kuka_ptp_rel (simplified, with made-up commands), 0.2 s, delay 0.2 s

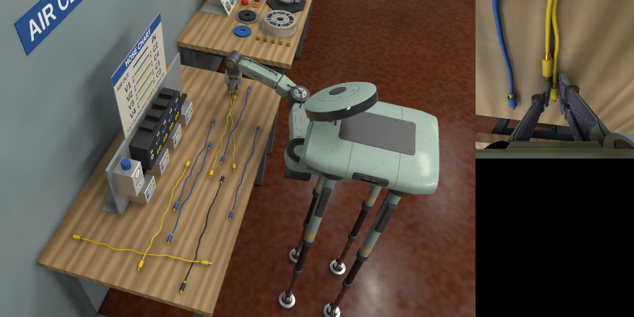R joints 83 99 -84 71 85 -93 63, 656 -505 24, 5 -21 -98, 97 24 0, 14. Torso joints 579. Base. Camera 216 1169 1528, 15 -63 -76, -96 -28 4

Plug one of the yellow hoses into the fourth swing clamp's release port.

PTP_REL {A1 0.64, A2 1.93, A3 0.82, A4 2.15, A5 2.65, A6 -0.15, A7 -5.09}
GRIP(0.2)
